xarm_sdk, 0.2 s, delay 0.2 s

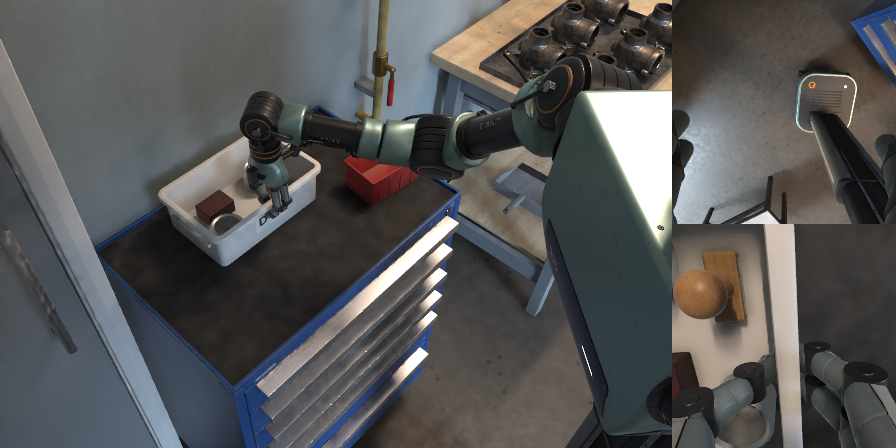R 515 -493 79, 1 0 -100, -71 70 0, 0, tips 0 -10 145, 12 4 146, -12 4 146. L 317 324 410, 0 0 -100, 0 -100 0, 126, tips 0 75 145, 12 -74 147, -12 -74 147. Camera 412 385 1009, -2 -67 -75, -100 3 1
right.set_servo_cartesian([514.9, -492.8, 79.1, -179.7, 0.2, -134.8])
right.set_gripper_position(0)
right.move_thumb(0.0, -9.6, 144.8)
right.move_index(11.5, 3.8, 146.1)
right.move_middle(-11.5, 4.1, 146.2)
left.set_servo_cartesian([316.6, 323.8, 409.5, -179.9, 0.2, 0.0])
left.set_gripper_position(850)
left.move_thumb(0.0, 75.1, 145.4)
left.move_index(11.5, -74.1, 146.5)
left.move_middle(-11.5, -74.1, 146.5)

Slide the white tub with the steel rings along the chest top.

right.set_servo_cartesian([449.5, -451.6, 79.1, -180.0, 0.1, -134.8])
right.move_thumb(0.0, 19.0, 126.0)
right.move_index(11.5, -19.7, 132.1)
right.move_middle(-11.5, -19.6, 132.1)
left.set_servo_cartesian([313.8, 325.1, 409.8, -180.0, 0.1, 0.0])
